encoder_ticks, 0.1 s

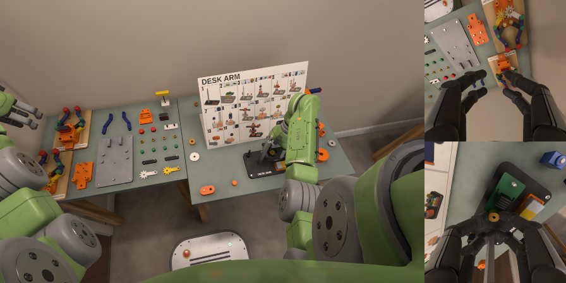R joints 25 -23 75 40 140 132 -103, 407 -310 45, -13 22 -97, -86 -51 0, 14, tips 18 -17 146, 18 13 146, -18 5 145, -18 -4 145. L joints 34 28 59 24 138 134 -11, 578 485 254, 16 -6 -99, 34 94 0, 30, tips 18 23 147, 18 -23 146, -18 -22 146, -18 23 147. Torso joints 757. Base. Camera 99 -12 786, 48 -9 -87, -19 -98 0
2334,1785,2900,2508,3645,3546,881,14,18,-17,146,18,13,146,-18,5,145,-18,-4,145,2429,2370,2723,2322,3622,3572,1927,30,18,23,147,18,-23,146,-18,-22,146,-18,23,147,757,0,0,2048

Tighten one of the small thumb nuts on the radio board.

2342,1782,2885,2536,3662,3543,959,0,18,14,129,18,-28,118,-18,-32,117,-18,33,116,2429,2370,2723,2323,3622,3573,1927,31,18,23,147,18,-24,147,-18,-22,146,-18,22,146,757,0,0,2048
